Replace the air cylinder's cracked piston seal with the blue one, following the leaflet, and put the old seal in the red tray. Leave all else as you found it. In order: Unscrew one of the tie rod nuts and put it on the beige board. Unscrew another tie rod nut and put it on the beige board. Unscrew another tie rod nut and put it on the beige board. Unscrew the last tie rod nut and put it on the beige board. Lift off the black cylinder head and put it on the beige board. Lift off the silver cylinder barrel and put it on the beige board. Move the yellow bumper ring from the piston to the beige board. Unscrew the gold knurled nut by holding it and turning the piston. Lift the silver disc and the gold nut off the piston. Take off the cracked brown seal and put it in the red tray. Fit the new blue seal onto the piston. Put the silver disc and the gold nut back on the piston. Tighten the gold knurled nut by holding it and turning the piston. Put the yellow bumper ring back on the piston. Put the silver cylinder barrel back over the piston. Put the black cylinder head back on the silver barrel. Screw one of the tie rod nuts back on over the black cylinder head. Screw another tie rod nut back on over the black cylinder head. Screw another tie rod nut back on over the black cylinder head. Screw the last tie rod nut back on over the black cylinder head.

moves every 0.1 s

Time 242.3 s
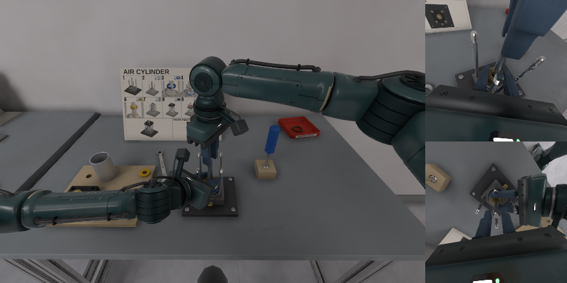C538 R495584339500600501435500424021e565532310 L497604341551550570581500441029e395571291 E500538

R500500500500562500500
R500500500500562500500e501495499
R500500501500563500500
R499500501500563500500
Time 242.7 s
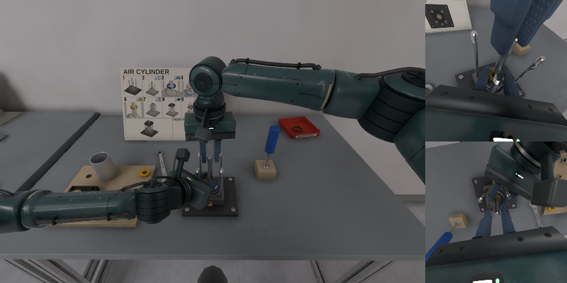C538 R496584339500600501400500503021e565531310 L497604341551550570581500441029e395571291 E500538

R499501500500563500500e500495499
R500501500500562501500
R500500500500557501500
R500500500500547500500
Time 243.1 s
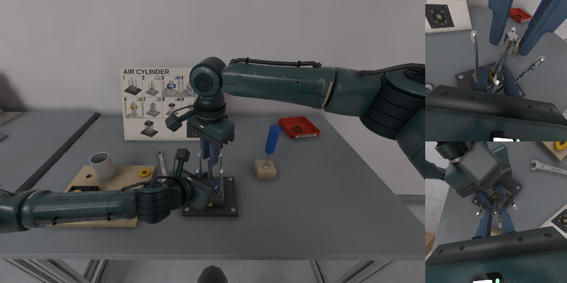C538 R496584339500600500438500578021e565529310 L497604341551550570581500441029e395571291 E500538

R500500500500533500500
R500499500500518500500e500494499
R500500500500508500479
R499500500
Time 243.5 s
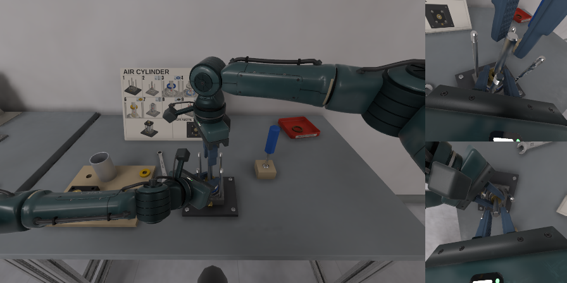C538 R496584339501600500466500594021e565528309 L497604341551550570581500441029e395571291 E500538

hold
hold
hold
hold
R500500500500486500500
